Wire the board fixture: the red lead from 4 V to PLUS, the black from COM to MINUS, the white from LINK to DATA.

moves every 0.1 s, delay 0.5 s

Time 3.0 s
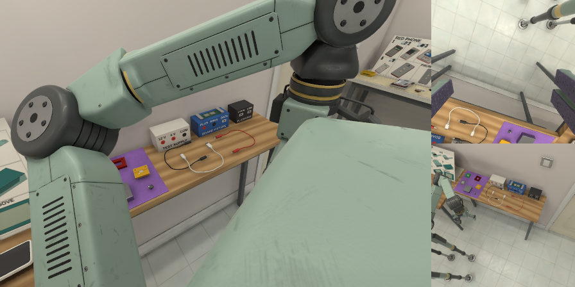C537 R531567309500600500445500417120e448541306 E444537

hold
B500499500
B500496498
B501492496
B501488494
B502485493
B502481492
B502477490
B502474488
B502471486
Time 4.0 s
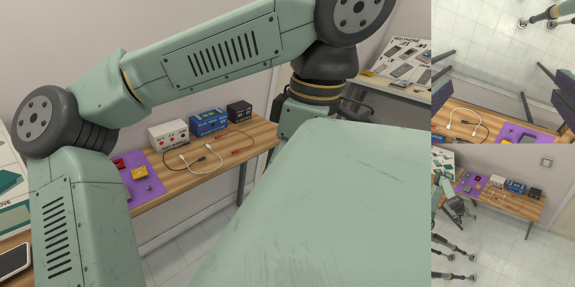C537 R531567309500600500445500417120e448541306 E444537

B503468485
B503465484
B503464483
B503461481
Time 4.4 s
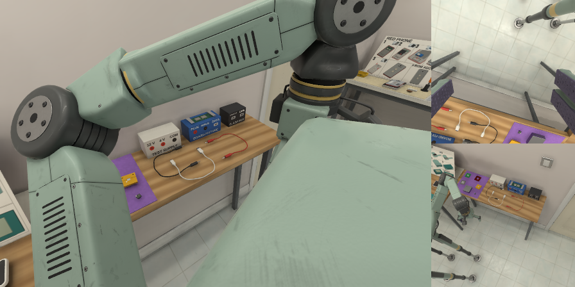C537 R531567309500600500445500417120e448541306 E444537

B503459481
B503457480
B504456480
B504455479
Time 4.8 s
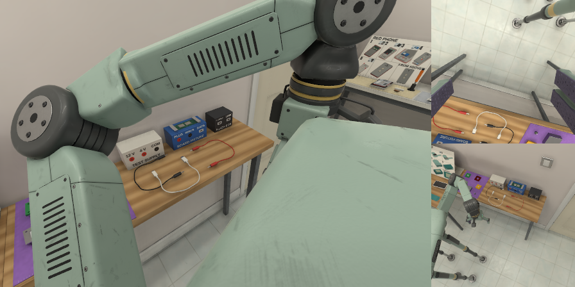C537 R531567309500600500445500417120e448541305 E444537

B504455479
B503456479
B503455479
B503456480
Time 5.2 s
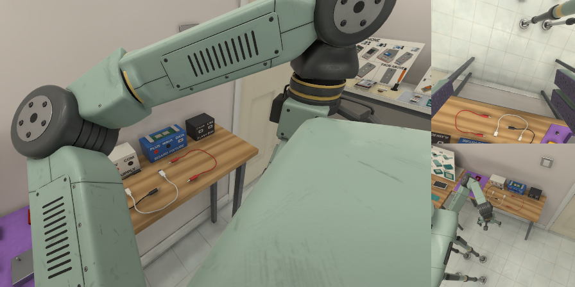C537 R531567309500600500445500417120e448541305 E444537

B504456480
B504458480
B503460481
B503461482
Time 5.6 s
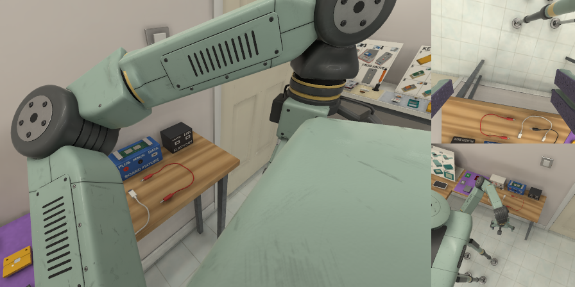C537 R531567309500600500445500417120e448541306 E444537

B503463483
B503466484
B503469486
B502471487
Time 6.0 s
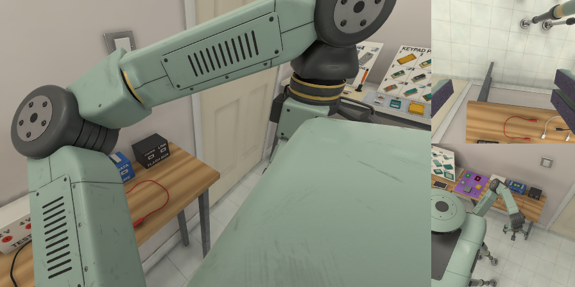C537 R531567309500600500445500417120e448541305 E444537

B502474488
B502478489
B502482491
B501485493
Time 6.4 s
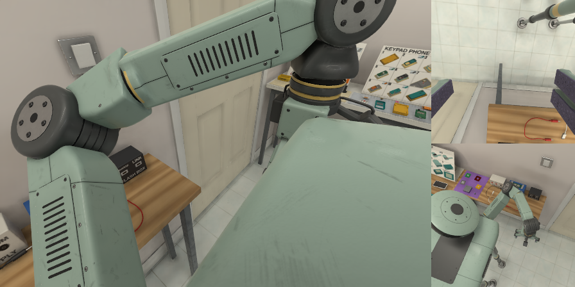C537 R531567309500600500445500417120e448541305 E444537

B501489495
B501493497
hold
hold
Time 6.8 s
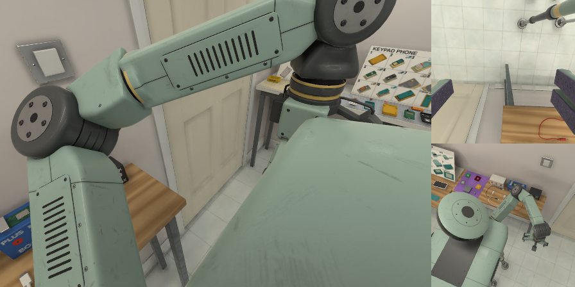C537 R531567309500600500445500417120e448541305 E444537

hold
E505500
E524502
E554504
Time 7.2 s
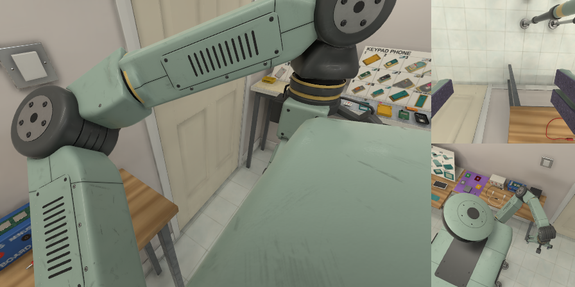C537 R531567309500600500445500417120e448541305 E444537

E588506
E617508
E634510
E638510
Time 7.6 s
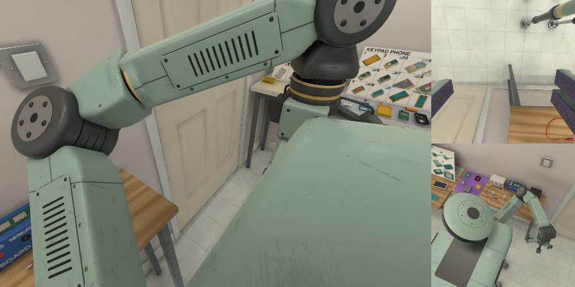C537 R531567309500600500444500417120e448541306 E444537

E626509
E601507
E566505
hold
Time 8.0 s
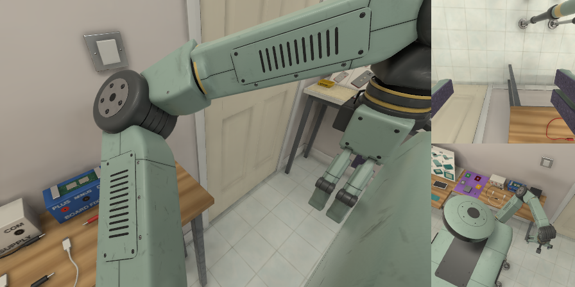C538 R555567295500600500422500438120e475541317 E461538

hold
hold
hold
hold
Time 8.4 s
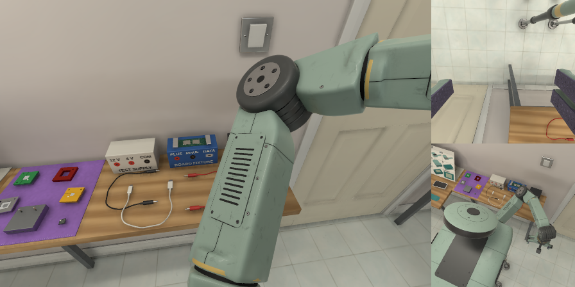C540 R584566256500600500401500488120e527540317 E493541

hold
hold
hold
R499501498498500500500
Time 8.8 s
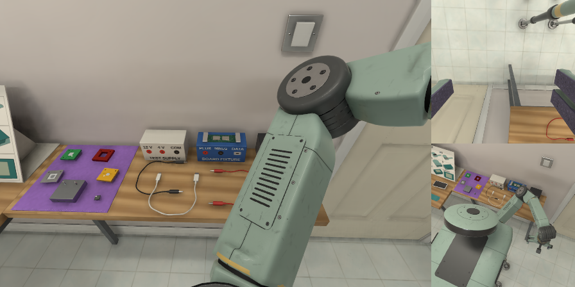C541 R587565245500600500400500500120e538540313 E500541

R498502495496499501500
R496503492494498502500e496501503
R494503489492497502500
R493503486490497502500e492503506
R492502483487496503500e490504507
R490501480484495504500e489506509
R488498477482493505500e488508510
R487495475480492506500e486509511
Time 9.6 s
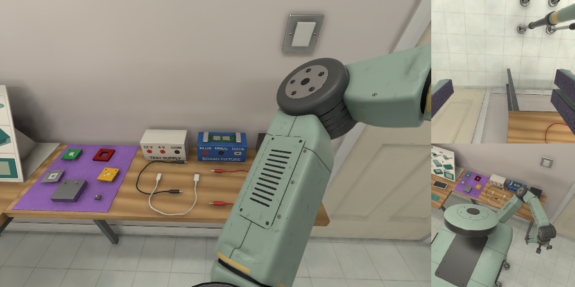C541 R586566243499600495400499499120e537540314 E500541

R486491473477490507500e484510512
R487486471475489509500e482511513
R487480471473487511500e480512512
R489474472472485512500e478514513
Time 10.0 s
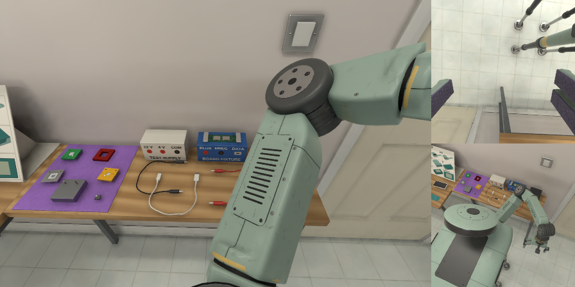C541 R582567236495597477400494493120e533542316 E500541

R491467476471484514500e477514513
R495460479469482516500e474515513
R500456486468481518500e472516512
R505452493466479520500e471518511
